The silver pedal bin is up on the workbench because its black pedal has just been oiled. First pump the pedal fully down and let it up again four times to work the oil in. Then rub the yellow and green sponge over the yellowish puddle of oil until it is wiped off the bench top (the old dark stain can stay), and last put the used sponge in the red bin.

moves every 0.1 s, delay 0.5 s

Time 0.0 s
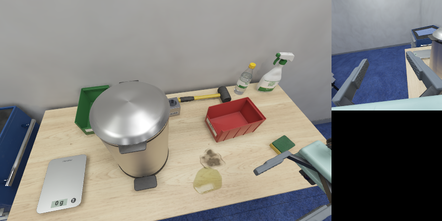C553 R549582262409511460461506592080e630499237

hold
Re505501502
Re514502505
Re521503507
R501499500e525504508
Re526505509
Re527507509
Re527508510
Re528510510
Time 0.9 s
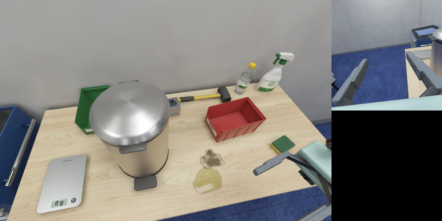C553 R549582262409511460461506592080e634500238

Re529511510
Re530513511
Re530514511
Re531516512
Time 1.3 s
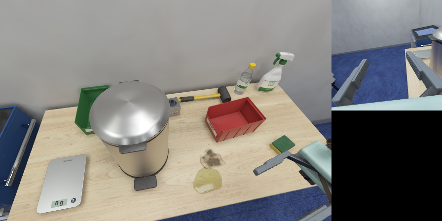C553 R549582262409511460461506592080e644502242

Re531519512
Re532521512
Re531523512
Re531524512
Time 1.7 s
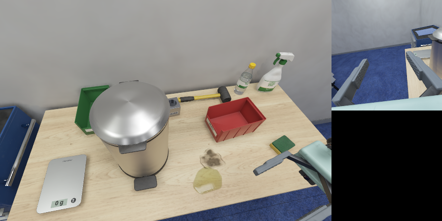C553 R549582262409511460461506592080e655506246

Re530526512
Re529528512
Re527530512
Re526530511
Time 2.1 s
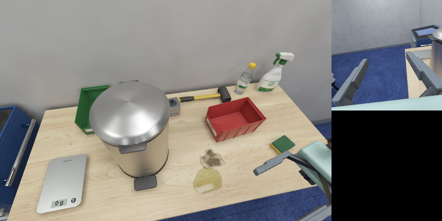C553 R549582262409511460461506592080e667514251

Re524531511
Re522531510
Re520532509
R500500500e517531508
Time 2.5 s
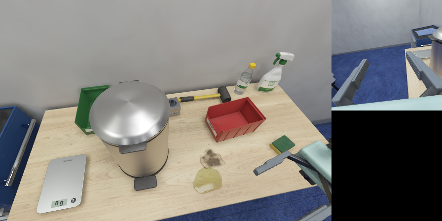C553 R549582262409511460461506592080e677524255

Re515531508
Re514529507
Re512530507
Re511529506
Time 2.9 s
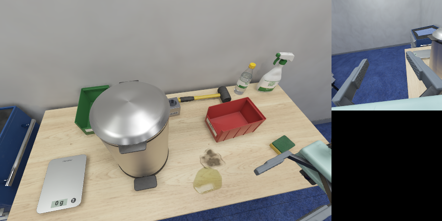C553 R549582262409511460461506592080e686536259

Re510529506
Re509528505
Re507527505
R496503502500502499460e503523505
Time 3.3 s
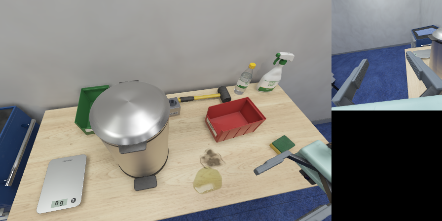C553 R549582262409511460461506592080e691547262

R487511507500505497460
R476521513499509495460
R467531520499513493500
R462538525499517492460
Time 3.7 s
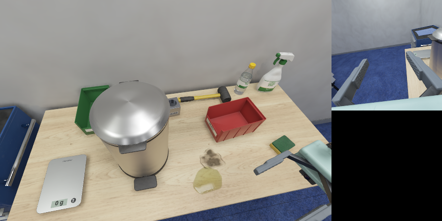C553 R549582262409511460461506592080e694558264

R460542527499518491460
R461544527499519491468
R462546527499519490500
R464546527499520490500
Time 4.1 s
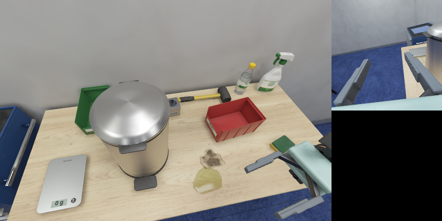C553 R542588266406516469470509595049e689561268

R465546526499520490500
R466547524499520490500
R468548523499519490500e451515514
R469548521500519490500e449515512
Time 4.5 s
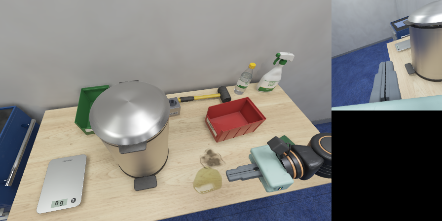C553 R527604276404526491494512599000e676564275

R470548518500519490500e447518510
R470549515499520490500e442520507
R470549512499520490500
R469550508499519490500
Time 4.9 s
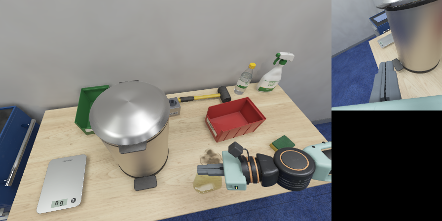C553 R514622286408538513519513597000e659570281

R468549503499519490500
R467549498499519491500
R465548493499518491500
R465546488499516492500
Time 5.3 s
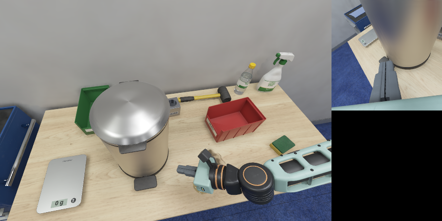C553 R503640292419548534544510589000e639577284

R465541484500513493500
R469534482500510495500
R474525483500507496500
R482516487
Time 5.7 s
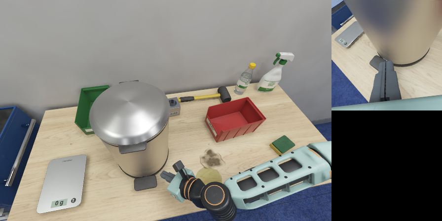C553 R490658292435558550564505577000e614587281

R491507493500502499500
hold
hold
hold
